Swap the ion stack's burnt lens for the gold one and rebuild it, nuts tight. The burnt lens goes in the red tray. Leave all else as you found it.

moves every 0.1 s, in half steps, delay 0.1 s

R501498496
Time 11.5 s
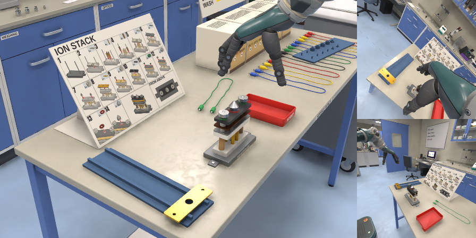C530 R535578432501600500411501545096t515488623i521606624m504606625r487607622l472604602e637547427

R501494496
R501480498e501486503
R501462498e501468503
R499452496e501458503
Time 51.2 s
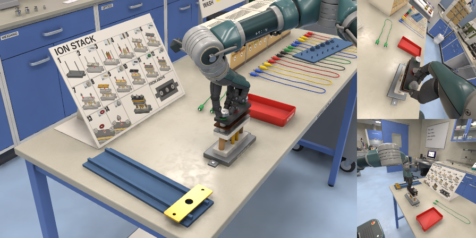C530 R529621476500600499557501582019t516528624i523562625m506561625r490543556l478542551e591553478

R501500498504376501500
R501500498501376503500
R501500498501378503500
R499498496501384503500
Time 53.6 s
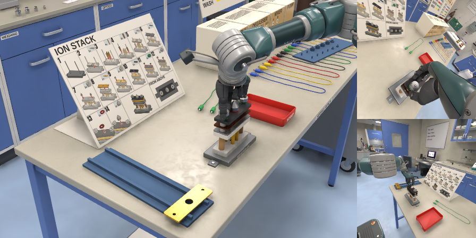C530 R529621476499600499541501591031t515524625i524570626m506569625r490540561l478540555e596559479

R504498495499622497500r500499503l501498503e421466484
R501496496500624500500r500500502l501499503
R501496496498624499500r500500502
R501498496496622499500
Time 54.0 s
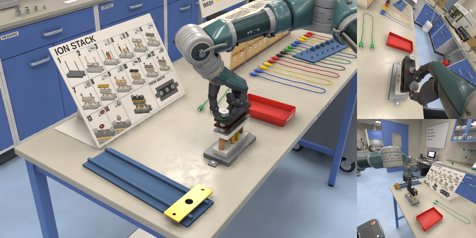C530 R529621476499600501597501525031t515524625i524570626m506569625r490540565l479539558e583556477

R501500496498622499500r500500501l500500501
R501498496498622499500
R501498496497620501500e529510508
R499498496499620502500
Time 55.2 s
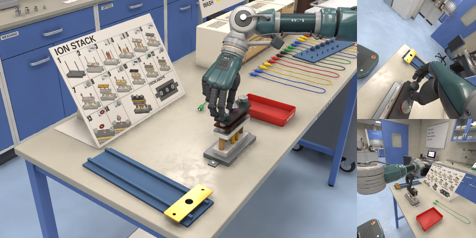C530 R529622476502600500427501432031t515524625i524570626m506569625r490540566l479539559e623570477

R499496497501598504500
R499498497501590503500
R499498497499560502500
R499498496499526502500
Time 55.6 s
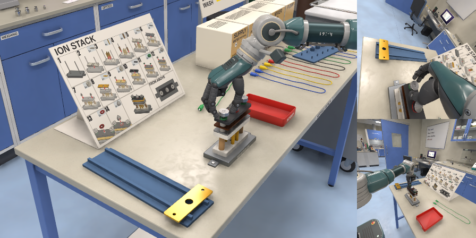C530 R529621476501600499401500487031t515524625i524570626m506569625r490540566l479539559e633575474

hold
hold
Rt500502500i500498500m500498500
Rt500506500i500495500m500495500
Ri500495500m500495500
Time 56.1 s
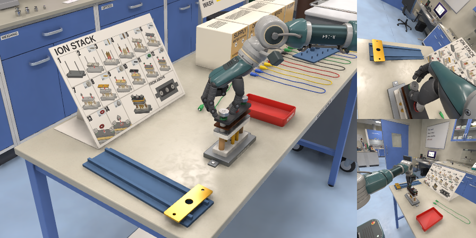C530 R529621476500600500401500489029t515525625i524569626m506568625r490540566l479539559e634575474

Rt500501500i500494500m500495500
Ri500494500m500495500
Ri500494500m500499500
R501498498500498500500t500503499i500499499m500499499
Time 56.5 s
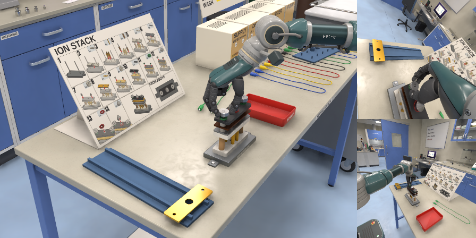C530 R529621476500600500401500489022t515526625i524562626m506563626r490540566l479539559e634575474

R503500497500470500500t501511497i499497498m500496498r500500499l500501499
R503500497502434501500t501515496i499495498m500493497r500500497l501500497
R501498496502412501500l501501497
R501498496501402498500i499493498r500500497e434470520
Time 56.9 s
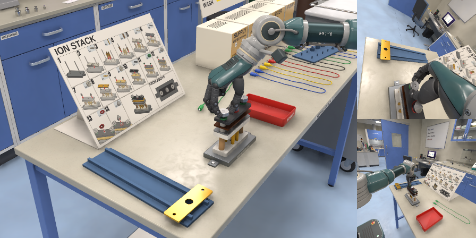C530 R529621476500600500409500459019t516529624i524562625m507563625r490540564l479539557e629572476

R501498496501392498500t500515496i499492498m499492497r500500497l500500498
R501498496502384501500t500516496m499491497l500500498
R501498496502380501500t500517495i499492497r500500497l500500498e392468514
R501498496502378501500l500501498
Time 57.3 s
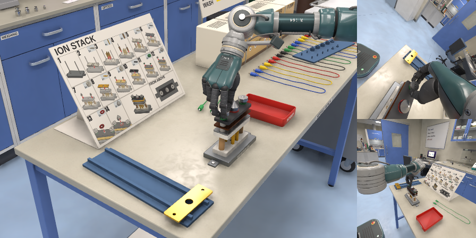C530 R529621475500600500465500406018t516529624i524561625m506562625r490540560l479540554e609566480

R501498496502376501500r500501497l500501498e392470499
R501498496503376499500
R501498496503378499500
R501498496503378499500i498493498r500501499l500501499
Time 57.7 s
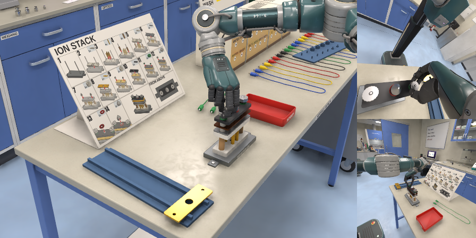C530 R529621476499600500552500414018t516528624i524560625m506562625r490541557l478541552e590561479

R503498497503376499500e451478488
R501498496504376499500e467464487
R501498496504376499500t498517495m500493497r499501499e481460487
R503498497504376499500
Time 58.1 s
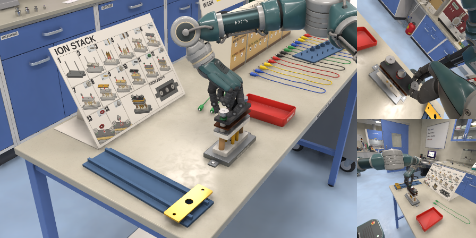C530 R529621476499600499599501487018t517528624i524561625m506562625r490542557l478542551e582555477

R503498499503376499500e523480499
R503500499502378501500
R501500498502378501500
R501500496504376501500
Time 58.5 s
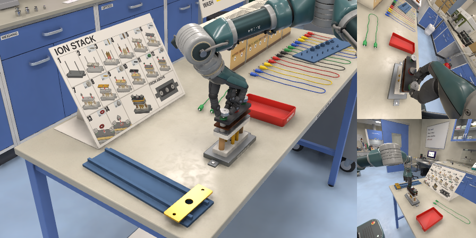C530 R529621476500600499573501569018t516529624i524561625m506562625r490542556l478542551e590552477

R501500496504376501500
R501498496501376503500
R501498496501376503500
R501498496501382503500
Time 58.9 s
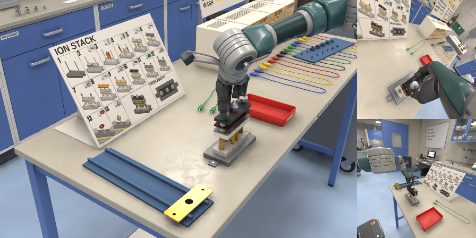C530 R529621476501600499491502600018t516529624i524561625m506562625r490542556l478542551e612560479

R501498496503388503500t498517495r500501499
R501498496503394503500
R501498496501400504500
R501496498501410504500
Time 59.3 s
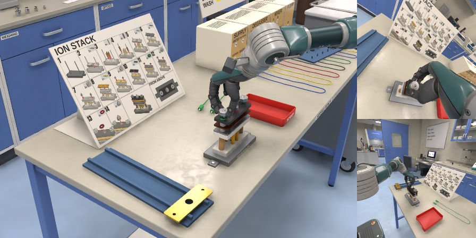C530 R529621476502600499423502563018t515529624i524561625m506563625r490543556l478542551e631573475

R501486498503444505500
R501474498m500490496
R501460498501496503500
R501454496499504502500
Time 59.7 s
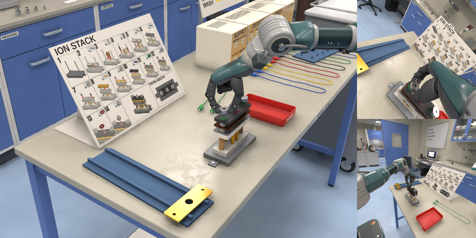C530 R529618476501600500406501534018t514529624i524561625m506563626r490543556l478542551e634575474

R505460491499522502500
R510470484500544500500
R515484475500572500500
R517496470500592500500
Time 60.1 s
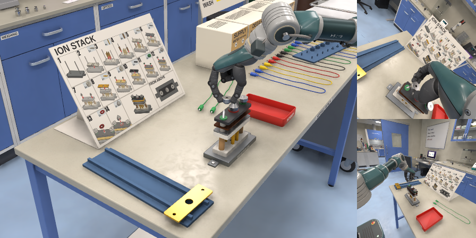C530 R530611474500600499416501554017t513529624i523559625m507563626r490543556l478542551e631572475

R517502468500602500500
R517502468500606500500t502516495e407438519
R520504467500608500500e395426511
R520502467501612498500e391430505
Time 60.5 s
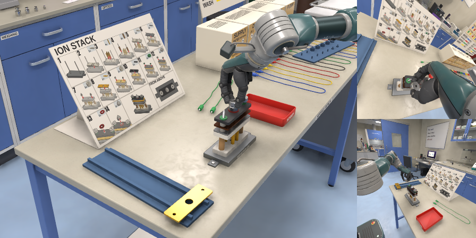C530 R534611468499600499475501597017t513529624i523559625m507563626r490543556l478542551e613560478

R522502467499614497500e396444496
R522506465499614497500e409448488
R522520467499612497500e426462488
R518540470501610498500e439486492
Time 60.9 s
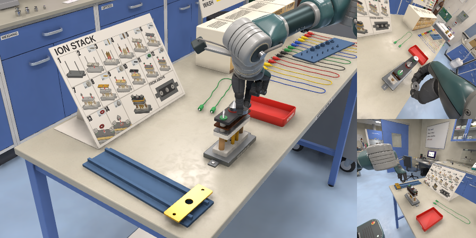C530 R538613461499600500554501584017t513529624i523559625m507563626r490543556l478542551e594549477

R514574477498594499500t503516495m499489495e454516499
R507608485498572499500
R503624492498554499500
R501624496498542499500
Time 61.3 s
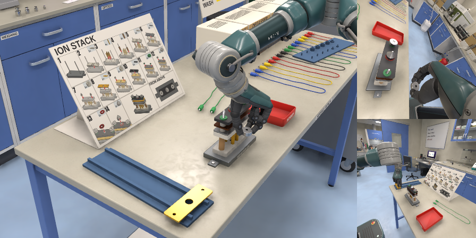C530 R541631458500600500593500537017t515529624i523560625m506563625r490543556l478542551e584556477

R501602496500532500500
R501574496499522502500
R501548496499512502500
R501530498
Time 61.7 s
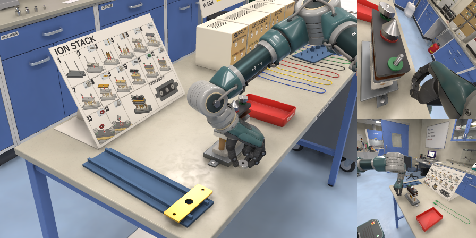C530 R541651457500600500599500516017t515529624i523560625m506563625r490543556l478542551e580564478

R501516498
hold
hold
Rt501515496i499495499m500492497
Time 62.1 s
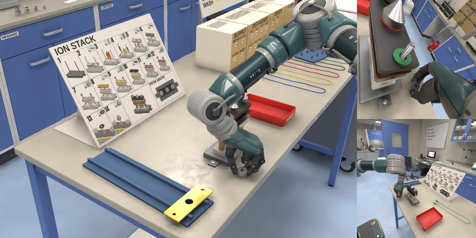C530 R541654457500600500599500516017t515529624i523560625m506562625r490543556l478542551e579565478

Rt500507499i500498500m500496499
Rt500499500i500500499m499500500
Ri500501500m500501500
Rt500499500i500502500m500502500
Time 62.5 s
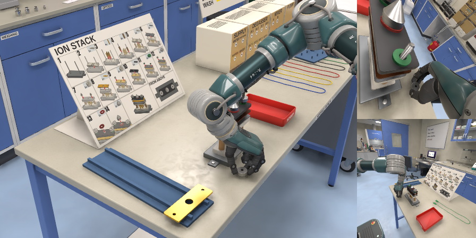C530 R541654457500600500599500516020t515527624i524561625m506564625r490543556l478542551e579565478

Rt500498500i500503500m500502500
Rt500496500i500504500m500504500
Rt500493500i500509500m500507500r500498504l501498502
Rt500496500i500508500r500499504l501497503
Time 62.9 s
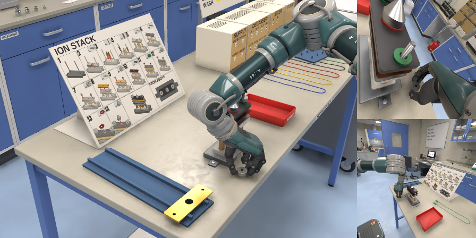C530 R541654457500600500599500516030t515523624i524566625m506568625r490542557l478541552e579565478

Ri500506500r500498507l500498505
Rr500499505
Rr500500504l501499503
R501496498r500500502l501500502
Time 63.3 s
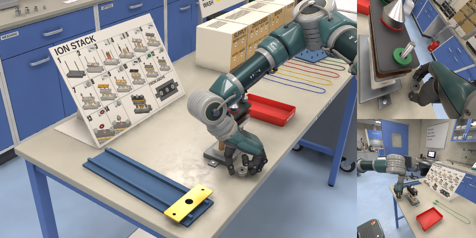C530 R541654457500600500599500516036t515521624i524572625m506572625r490540564l478539557e579565478

R501480496500512500500r500500502l501500502
R501456496500526500500
R501424498500546500500r500500501
R501396498500562500500l500501501
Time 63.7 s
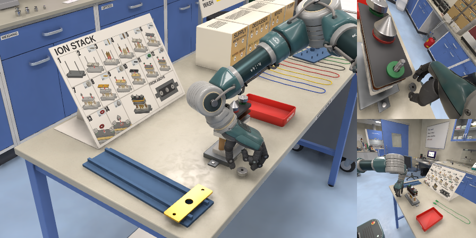C530 R541645457500600500600500497036t515521624i524572625m506572625r490540565l479538559e583563478

R503380499500574500500
R503374499500582500500
R502390511500590500500e565478501
R504416527498596499500
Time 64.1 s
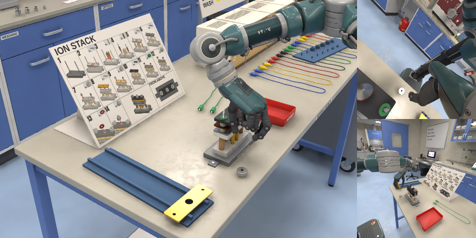C530 R541620459500600501582501442036t515521624i524572625m506572625r490540566l479539560e596557479

R506450544498604499500
R505476559498610499500
R505490565500612500500
R507496568499612502500
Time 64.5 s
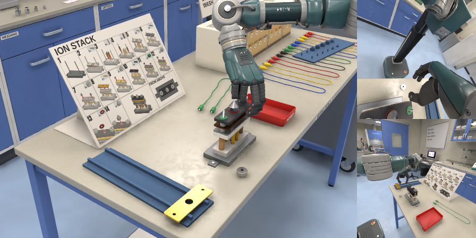C530 R542613471501600500516500401036t515521624i524572625m506572625r490540566l479539560e612562479

R507498568499612502500
R507496568500612500500
R507496568500612500500
R505498567502612501500
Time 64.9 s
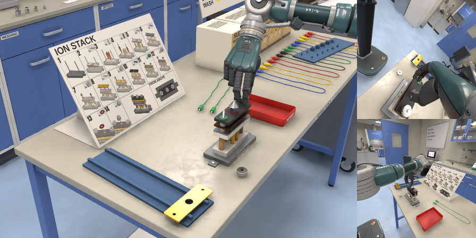C530 R543613486501600499438500421036t515521624i524572625m506572625r490540566l479539560e629571476

R505504559502608501500
R504510546502604501500e554546472
R503522528502594501500e547544474
R499532510501580503500e540536476
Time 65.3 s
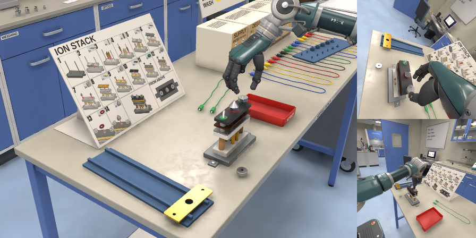C530 R544616497501600499401501485036t515521624i524572625m506572625r490540566l479539560e640580470

R498536499502554501500e527524482
R499532496502526501500
R499518496502508501500
hold
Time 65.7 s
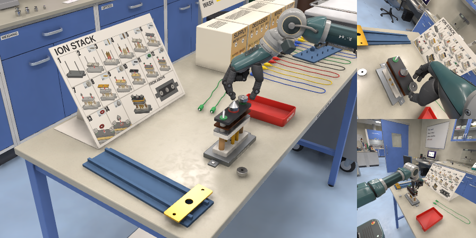C530 R544622497500600499401500511036t515521624i524572625m506572625r490540566l479539560e644584468

R501500496
hold
Rt500502500m500499500
Rt500506500i500496500m500495500
hold
Rt500505500i500496500m500495500
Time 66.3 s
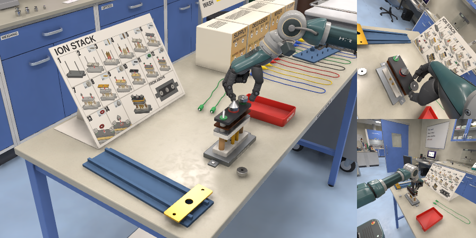C530 R544622497500600500401500511030t515525624i524570625m506569625r490540566l479539560e644584468

Rt500505500i500496500m500495500
Rt500499500i500496500m500495500
Rt500499500i500496500m500495500
Ri500496500m501500500
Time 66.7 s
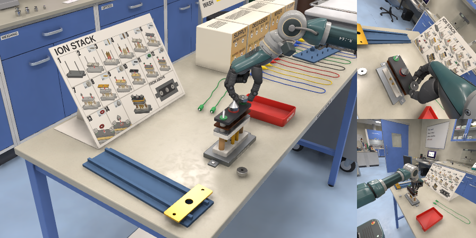C530 R544622497500600500401500511023t515526625i524564625m506563626r490540566l479539560e644584468

Ri500496501
R501498496500472500500i500496500
R501500496501434498500t500504499i500499499m500498499
R501500498503408499500t501513497i499496498m499494498r500500498l500500498
